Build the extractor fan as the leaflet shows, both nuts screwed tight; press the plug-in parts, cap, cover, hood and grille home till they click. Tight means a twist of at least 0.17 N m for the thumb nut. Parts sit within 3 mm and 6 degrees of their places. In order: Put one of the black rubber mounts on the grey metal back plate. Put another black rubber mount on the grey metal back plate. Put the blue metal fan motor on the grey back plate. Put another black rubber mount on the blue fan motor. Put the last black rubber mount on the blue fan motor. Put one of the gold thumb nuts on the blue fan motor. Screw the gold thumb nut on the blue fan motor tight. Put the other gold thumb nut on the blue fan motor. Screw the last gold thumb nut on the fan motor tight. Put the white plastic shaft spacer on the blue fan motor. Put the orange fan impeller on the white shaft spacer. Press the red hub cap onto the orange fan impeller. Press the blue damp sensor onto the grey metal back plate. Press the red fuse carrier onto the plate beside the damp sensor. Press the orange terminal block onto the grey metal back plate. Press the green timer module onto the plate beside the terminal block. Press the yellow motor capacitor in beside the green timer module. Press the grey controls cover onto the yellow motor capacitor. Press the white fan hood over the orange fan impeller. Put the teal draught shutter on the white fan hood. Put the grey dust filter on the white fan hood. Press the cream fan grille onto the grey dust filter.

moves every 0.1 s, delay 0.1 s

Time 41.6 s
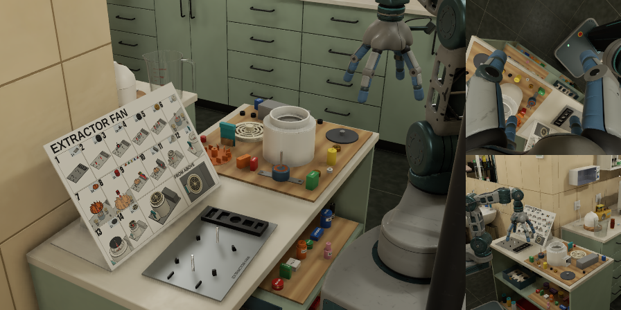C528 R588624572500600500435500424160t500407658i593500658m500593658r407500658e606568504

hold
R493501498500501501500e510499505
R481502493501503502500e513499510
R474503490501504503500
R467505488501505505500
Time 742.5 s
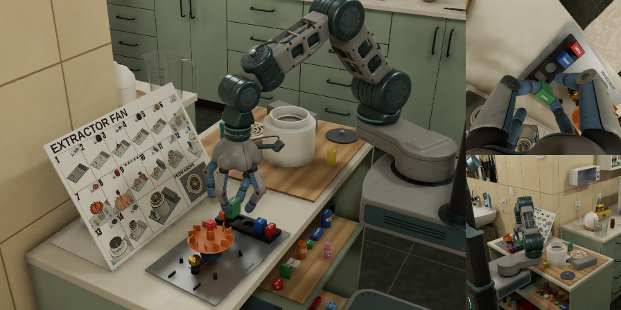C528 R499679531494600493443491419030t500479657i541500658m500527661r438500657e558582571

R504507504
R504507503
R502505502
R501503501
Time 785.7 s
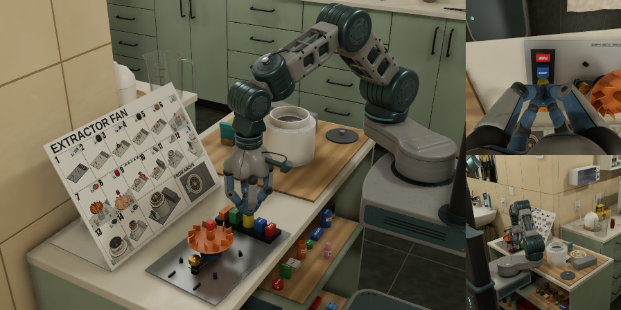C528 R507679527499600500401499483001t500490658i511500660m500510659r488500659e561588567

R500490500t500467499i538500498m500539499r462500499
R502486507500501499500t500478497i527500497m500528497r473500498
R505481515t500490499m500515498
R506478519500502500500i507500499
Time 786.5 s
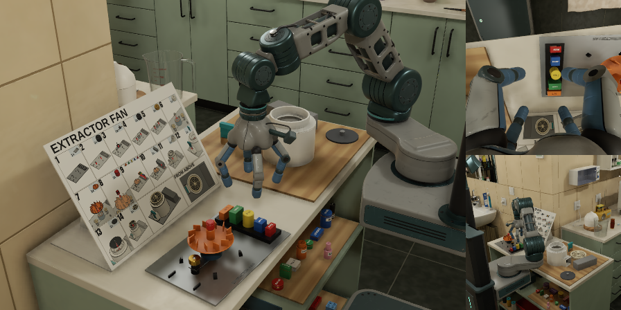C528 R510666536499600500401499486092t500445658i555500657m500556657r444500658e568581574

hold
hold
hold
hold
R500501500
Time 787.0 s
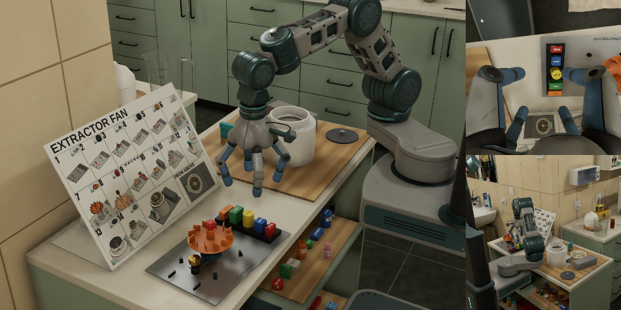C528 R510666535500600501401500486092t500444658i555500657m500556657r444500658e568581574

hold
hold
hold
R506494512500501500500
R511488524
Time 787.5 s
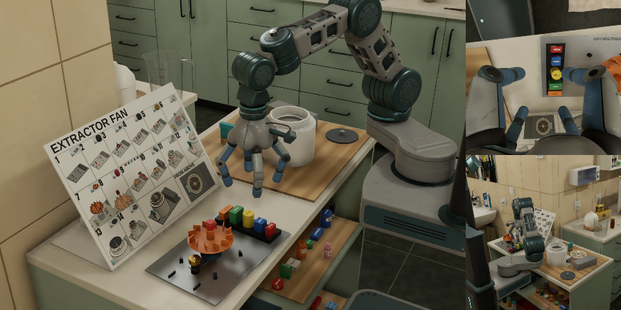C528 R510666535500600501401500485092t500444658i555500657m500556657r444500658e568581574

R514485530500502500500
R514486529
R513487528500501500500
R514486530500502500500
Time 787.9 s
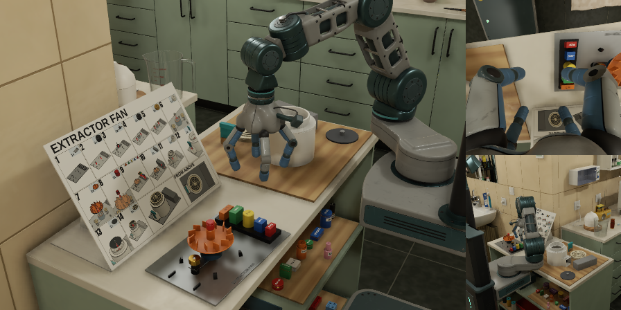C528 R515661547499600500401500488092t500444658i555500657m500556657r444500658e576577581

R514488538
R513491546500502499500
R513492551500502499500
R513491551
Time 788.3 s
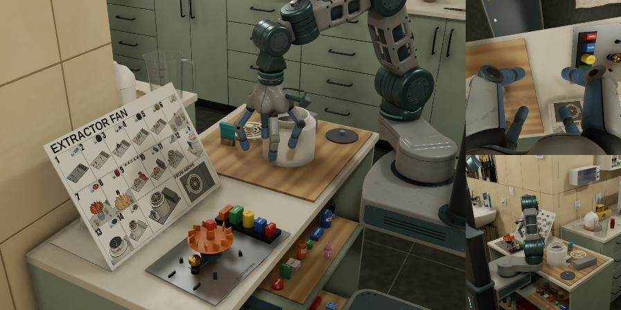C528 R521656563499600500400499490092t500444658i555500657m500556657r444500658e586573589

R513491551501502500500
R513491551
R513492551500502500500
R512493550500502499500
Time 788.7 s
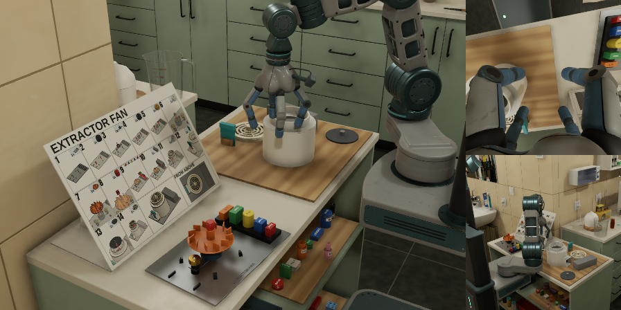C528 R527652585499600500400499492092t500444658i555500657m500556657r444500658e597571596

R511496549501502499500
R510499547501502500500
R510501546
R510501546501502500500e505505509
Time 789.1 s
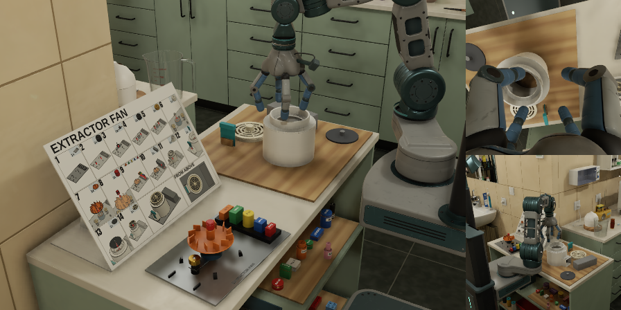C528 R532650606500600500400500495092t500444658i555500657m500556657r444500658e602570601

R510501546
R511502547500502500500
R511502547
R511502547501502500500
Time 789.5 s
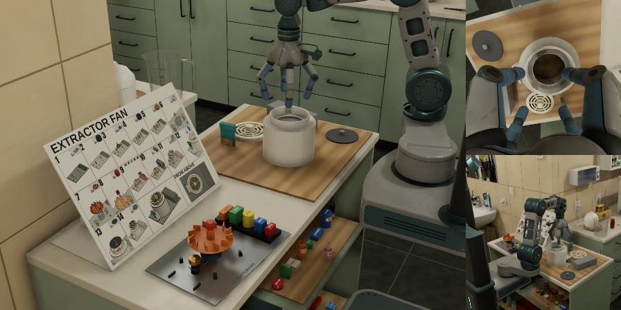C528 R536651626500600500400500497092t500444658i555500657m500556657r444500658e604572605

R511501546
R510503545501501500500
R508509540
R506515534501502500500
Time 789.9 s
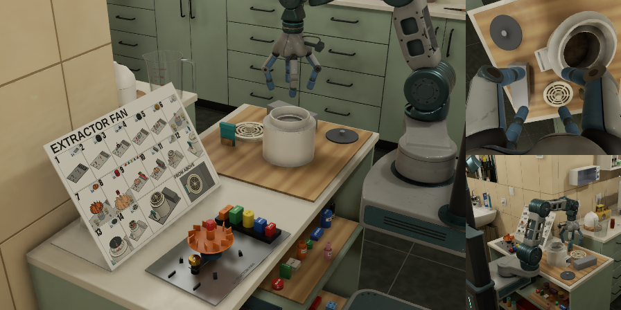C528 R541652646500600500400500499092t500444658i555500657m500556657r444500658e603574611

R505517530
R506518530
R506518531e495512517
R505517528500501500500
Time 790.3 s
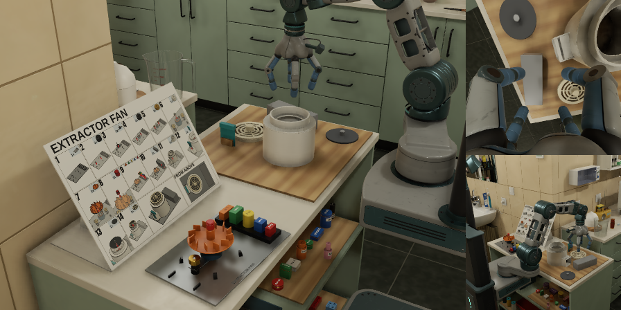C528 R544659660500600500400500500092t500444658i555500657m500556657r444500658e600577618

R503511517
hold
hold
hold
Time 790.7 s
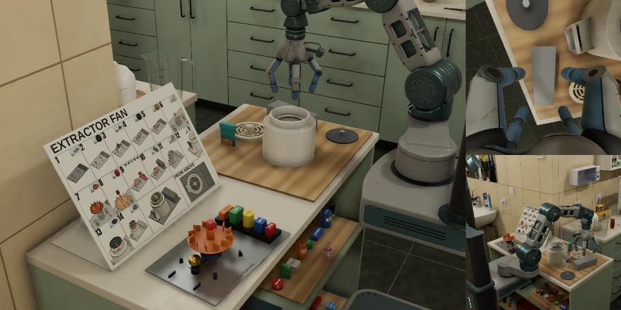C528 R545664668500600500400500501092t500444658i555500657m500556657r444500658e598581623

hold
R500506501t500494500i506500500m500506500r494500500
R499513501i507500500
R499516501t500495500
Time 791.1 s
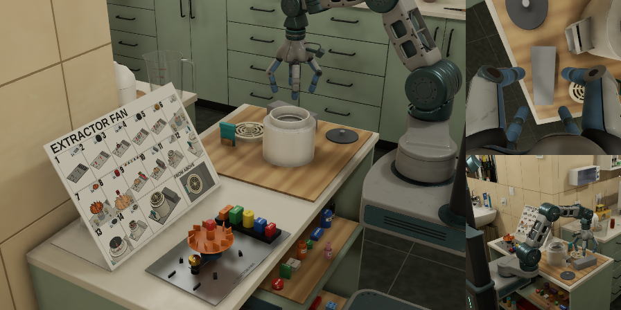C528 R545664668500600500400500501095t500443658i556500657m500557657r443500658e598581623

R499515501
R500515501i501500500
R499515501m500501500
R500514500500499500500
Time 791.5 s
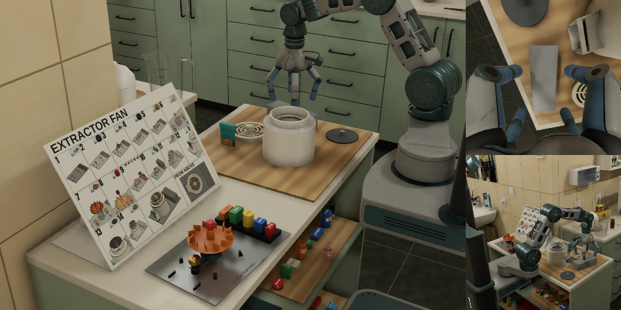C528 R545671669500600500400500501104t500438658i562500657m500561657r439500658e596583624

R500512499
R500507500
hold
hold
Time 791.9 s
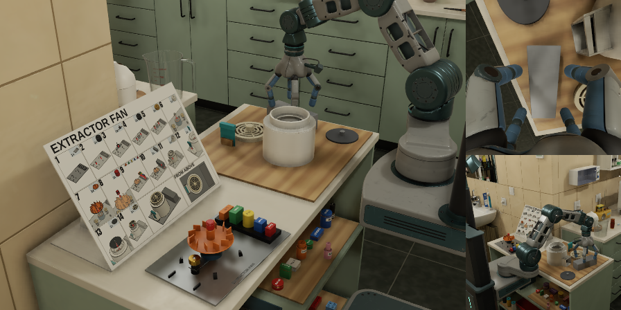C528 R545676669500600500400500500104t500438658i562500657m500562657r439500658e595584625

hold
R500501500
R500503500
R500505500
R500506500
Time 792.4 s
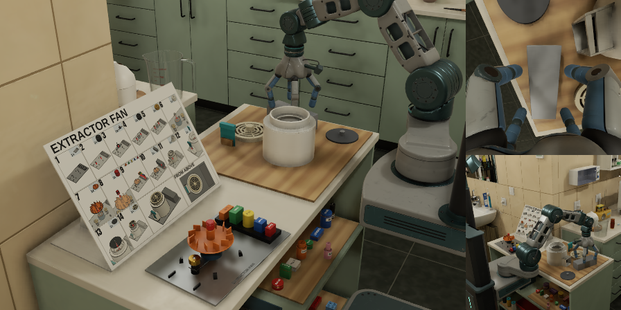C528 R545677669500600500400500500104t500438658i562500657m500562657r439500658e595584626

R500506500
R500506500
R500505500
R500505500
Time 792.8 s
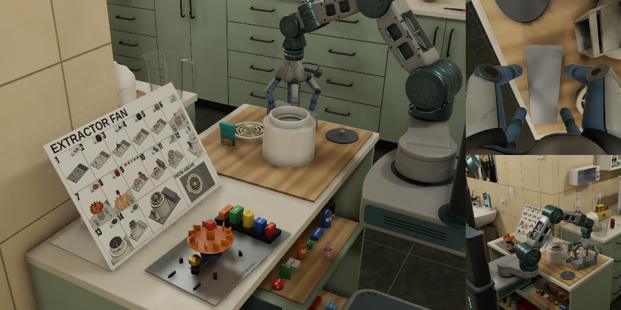C528 R545680669500600500400500500104t500438658i562500657m500562657r439500658e595585626

R499505500
R499505500
R500504500
R500504500
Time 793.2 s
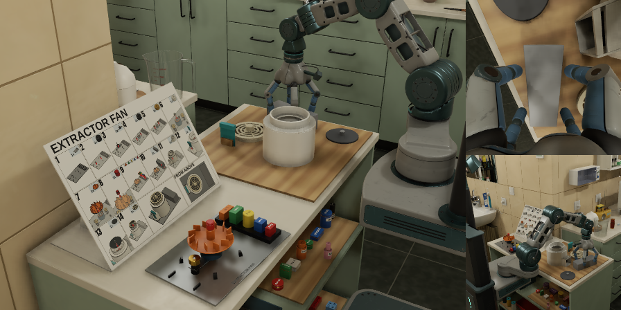C528 R544682669500600500400500500104t500438658i562500657m500562657r439500658e594585627

R500504500
R500505500
hold
R500501500
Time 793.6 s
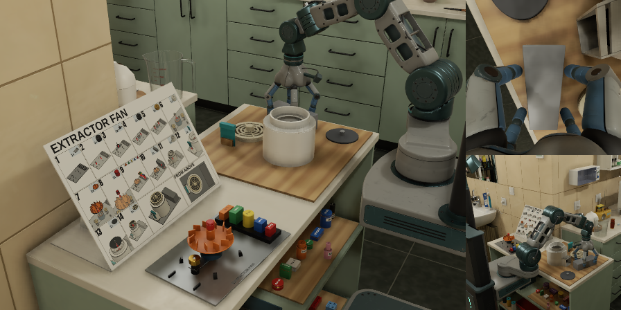C528 R544684669500600500400500500104t500438658i562500657m500562657r439500658e593586627

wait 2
Rt500505500i495500500m500495500r505500500
hold
Rt500505500i495500500m500495500
Rt500505500i495500500m500495500r505500500
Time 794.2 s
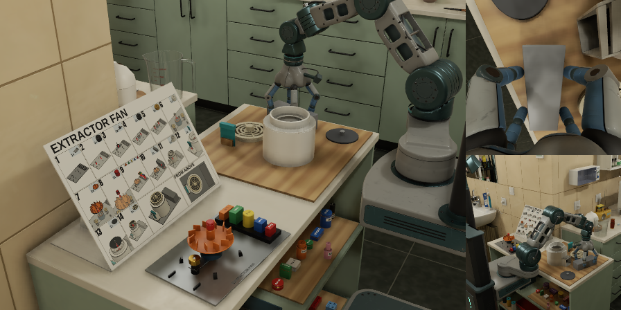C528 R544684669500600500400500500096t500442658i558500657m500558658r442500658e593586627

Rt500505500i495500500m500495500r505500500
Rt500505500i495500500m500495500r505500500
Rt500505500i495500500m500495500r505500500
Rt500501500i500500501m500499500r505500500
Rt500502499i496500499m500496499r504500499
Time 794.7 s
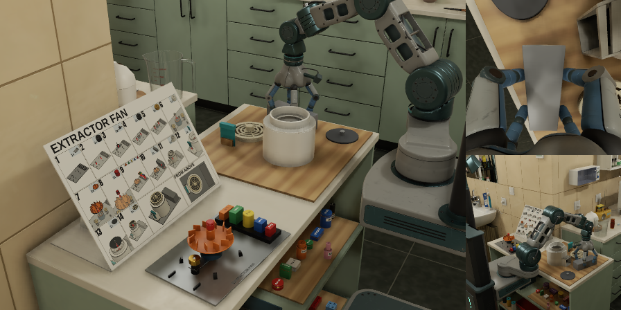C528 R544684669500600500400500500085t500449657i553500657m500552657r448500658e593586627

Rt500506499i490500499m500490499r509500499
Rt500510498i484500497m500485497r514500497
Rm500485497r515500497
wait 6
R500498500
R500495500
R500494500
R500494500
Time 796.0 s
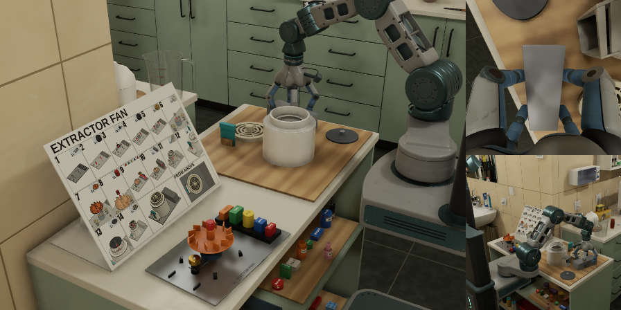C528 R544683669500600500400500500083t500450657i552500657m500551657r449500657e594586627

R500494500
R500492499
R500484500
R500475500
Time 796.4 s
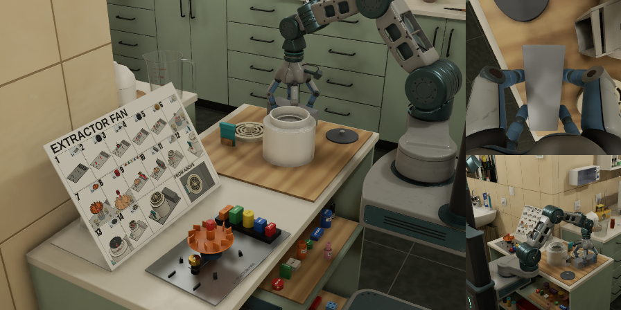C528 R544680669500600500400500500083t500450657i552500657m500551657r449500657e594585626

R501470500
R501469499e508494494
R500467494
R500464490
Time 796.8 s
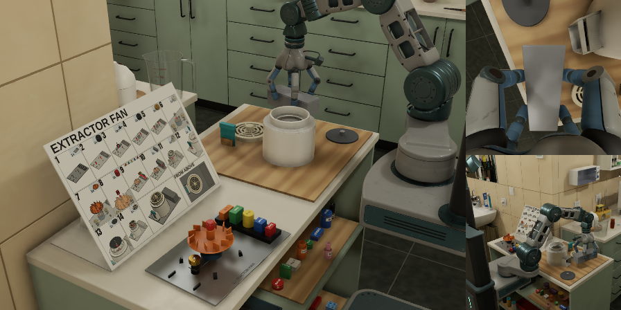C528 R545668669500600500400500500083t500450657i552500657m500551657r449500657e597582624

R498462488
R498464486500500500500
R498474481
R496485474500499500500
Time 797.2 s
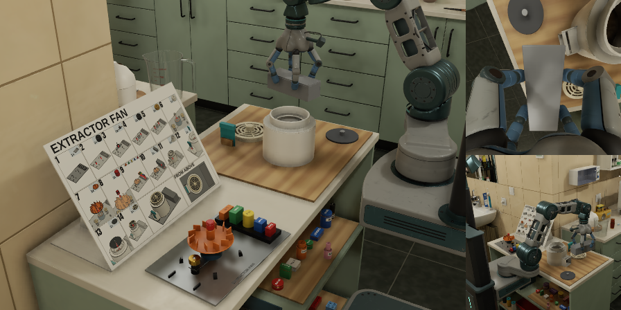C528 R544653664500600501400500500083t500450657i552500657m500551657r449500657e600577619

R495490471
R495490471499499500500
R495490472499498500500
R495491470
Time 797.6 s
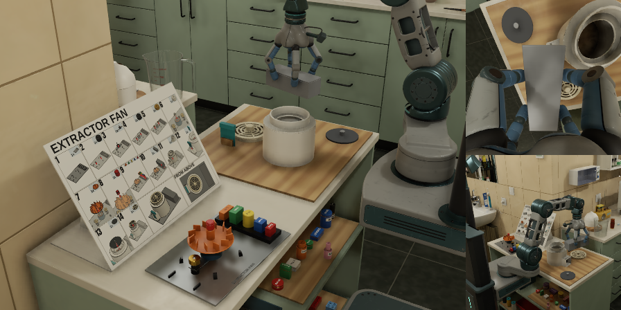C528 R542647652499600501400499499083t500450657i552500657m500551657r449500657e603574613

R493494463500499499500
R491498456500498499500
R489500452
R489500452499498500500
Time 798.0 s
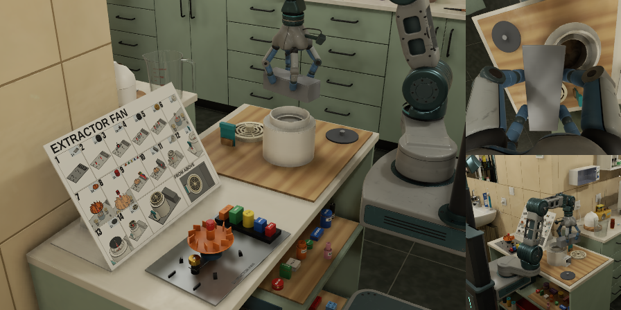C528 R539645636500600501400500497082t500450657i552500657m500551657r449500657e605571607

R489500452499498500500
R490500451499498500500
R490500451499498500500
R490500452499498500500
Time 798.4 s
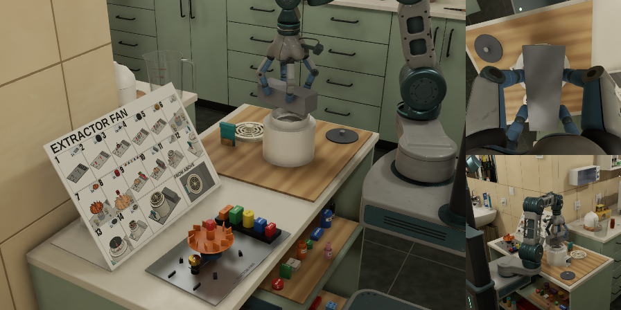C528 R535645615500600501400500494082t500450657i552500657m500551657r449500657e605570602

R489500453500498500500e492503492
R489501453500498500500
R488505455499498500500
R486510458499498500500
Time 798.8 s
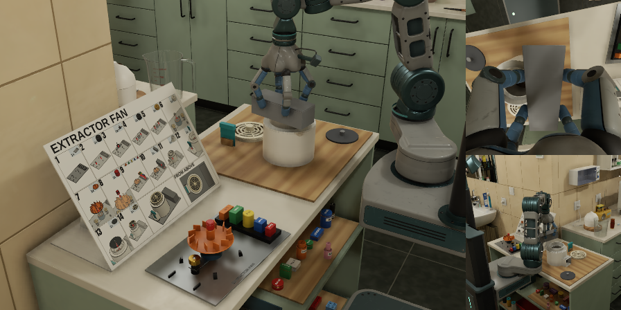C528 R530645595500600501400500492082t500450657i552500657m500551657r449500657e602570598

R485513460499498500500
R485512459m501486498
R485512459499498500500m501486498
R485512459m501486498
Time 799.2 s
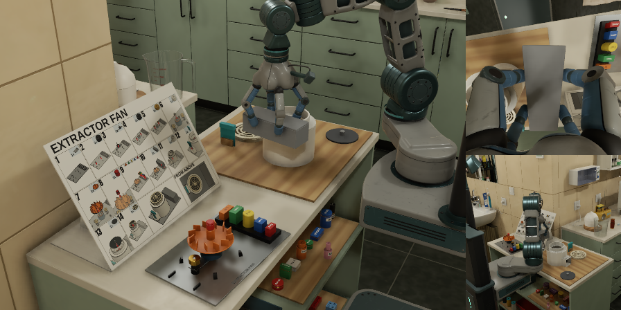C528 R524650577500600501401500490082t500450657i552500657m500551657r450500657e593572594

R486513459m501486498e477509483
R485513459500499501500m501486498
R486512459500498501500m501486498
R485513460m501486498
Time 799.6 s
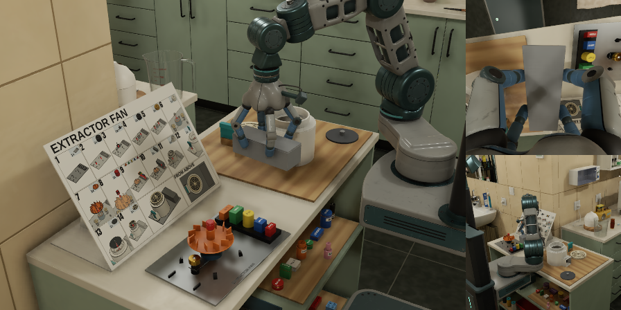C528 R518656559500600501401500488082t500450657i552500657m500551657r450500657e582575587

R484514466499499500500m501486498
R484513472499499500500i486500497m501486497
R483514475500498501500m501486497
R483515475m502486497
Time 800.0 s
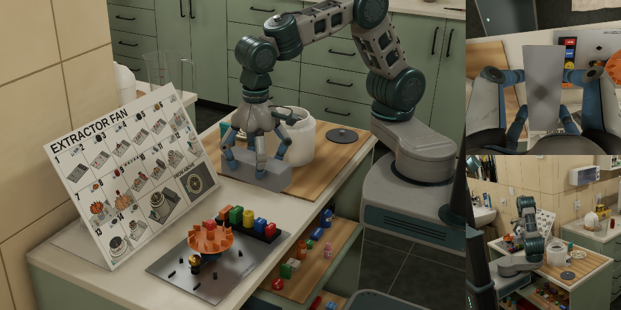C528 R511661544501600500401501486082t500450657i552500657m500551657r450500657e571579579

R483515474m502487498
R484515476499499500500m502487498
R489511484m502486498
R495507493m502486498
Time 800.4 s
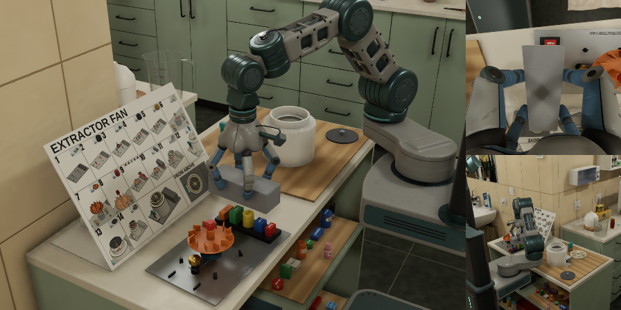C528 R504668533500600501401500484082t500450657i551500657m500551657r450500657e561584571

R498504498m502486498
R498504499m502486497
Rm502486497
Rm502486497
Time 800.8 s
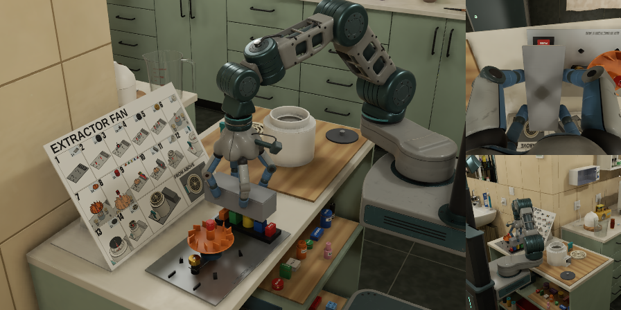C528 R502671531500600500401500483082t500450657i551500657m500551657r450500657e559585570

Rm502487498
Rm502487498
R500500500m502486498
Rm502486497
R501500499m502486497
R504500497m502486497
R508501494m502487498
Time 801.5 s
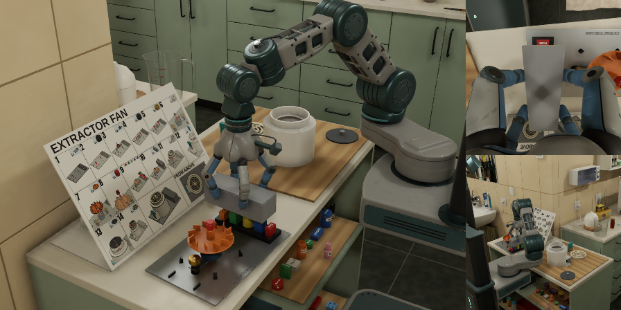C528 R502671531500600500401500483082t500450657i551500657m500551657r450500657e559585570

R511502493m502487498
R511502493m502486497
R506504496t500508499m502486497e504503499
R502508499m502486497
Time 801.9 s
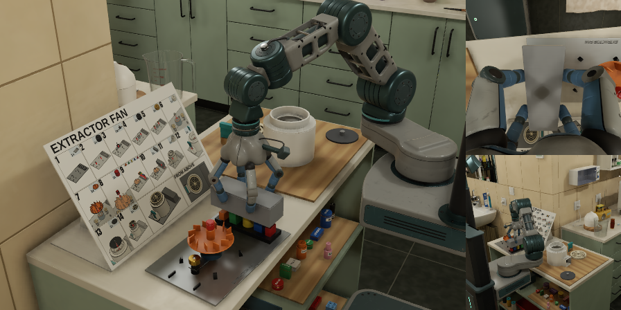C528 R506672528500600500401500483082t500450657i551500657m500551657r450500657e561585569

R500509500m502487498
R500509500m502487498
R500509500m502487498
R500509500m502486498
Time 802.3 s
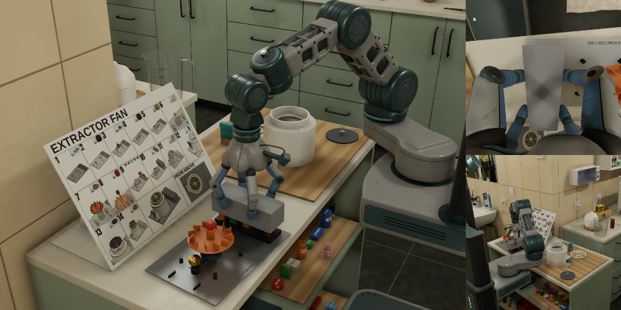C528 R506676528500600500401500484082t500450657i551500657m500551657r450500657e561586568

R500509500m502486498
R501508500m502486497
R501505500m502486497
Rm502486497
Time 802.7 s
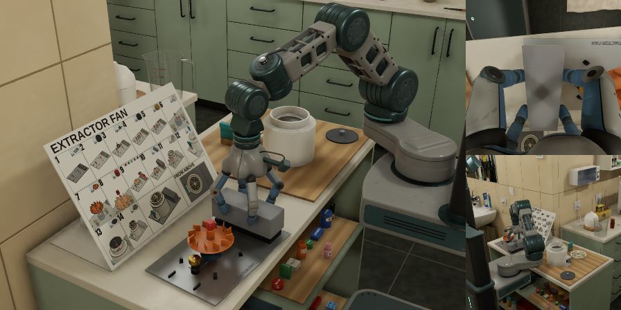C528 R506680528500600500401500483082t500450657i551500657m500551657r450500657e560588567

Rm502487498
Rm502487498
Rm502487497
Rm502486497
Rm502486497
Rm502486498
R499500500m502487498
R499501500m502487498
R500502500m502486497
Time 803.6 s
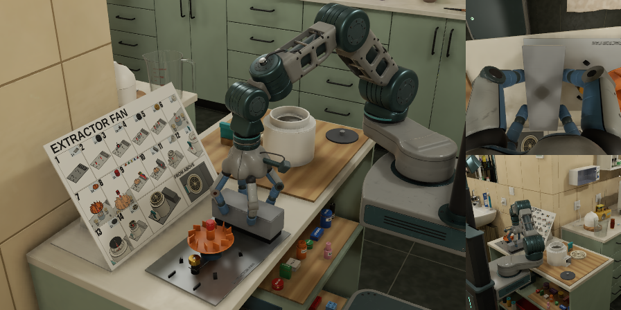C528 R506680528500600500401500483082t500450657i551500657m500551657r450500657e560588567

Rm502486497
R501501500m502486497
R500501500m502487498
R500502500m502487498
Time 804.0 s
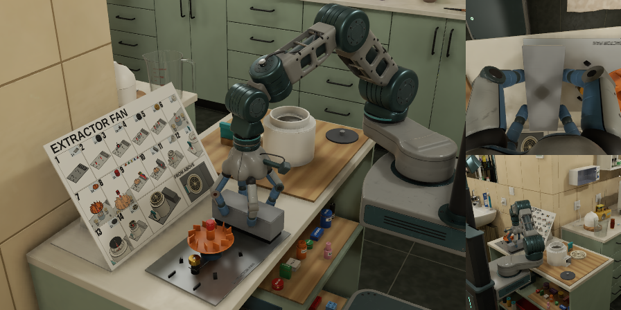C528 R506681528500600500401500483082t500450657i551500657m500551657r450500657e560588567

Rm502487498
R500501500m502486497
R500501500m502486497
R500502500m502486497
Rm502487498
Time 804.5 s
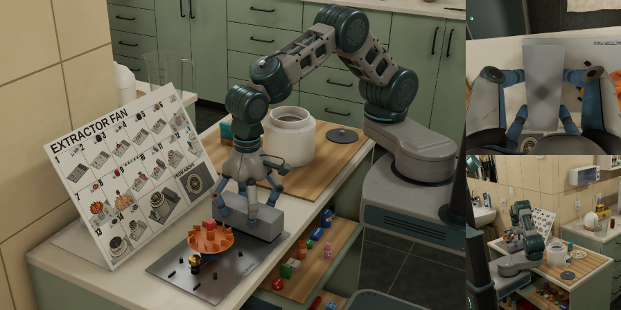C528 R506682528500600500401500483082t500450657i551500657m500551657r450500657e560588567

R500502501m502487498
R500503501m502486498
R500504500m502486497
R500499500m502486497
Rm502486497
Rm502487498
